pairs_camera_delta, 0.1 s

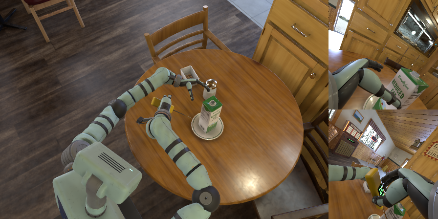R 1 -19 1181, -1 5 100, 36 -93 5, 31, tips 13 15 104, 20 58 105, 5 58 106. L 176 -76 1365, 55 81 -21, -83 49 -29, 81, tips 13 10 103, 18 -89 104, 4 -89 106. Camera 1320, -1 -52 -85

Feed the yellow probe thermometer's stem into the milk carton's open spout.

R: position x=+19 y=-26 z=-24 rotation rx=+3.3 ry=-2.2 rz=+8.4 grip=-15 thumb thumb_x=+1 thumb_y=+20 thumb_z=-4 index index_x=-1 index_y=-9 index_z=-2 middle middle_x=+0 middle_y=-11 middle_z=-5 | L: position x=+0 y=+0 z=+0 thumb thumb_x=+0 thumb_y=+0 thumb_z=+0 index index_x=+0 index_y=+0 index_z=+1 middle middle_x=+0 middle_y=+0 middle_z=+0
